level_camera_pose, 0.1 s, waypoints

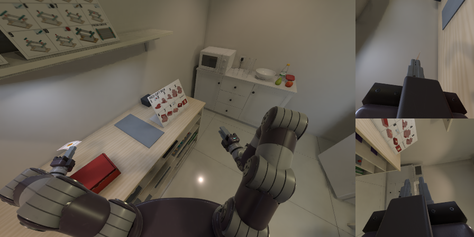R 268 544 470, -22 7 97, -1 -100 7, 22. L -627 620 388, -13 0 99, 1 100 0, 0. Base. Camera 796, 0 69 72, 100 0 0
R567636367478507597499400507022 L343655347487500599501600500000 B500500500

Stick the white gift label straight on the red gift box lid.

R567636368478507597499400507022 L343655348487500599500600500000 B492500507
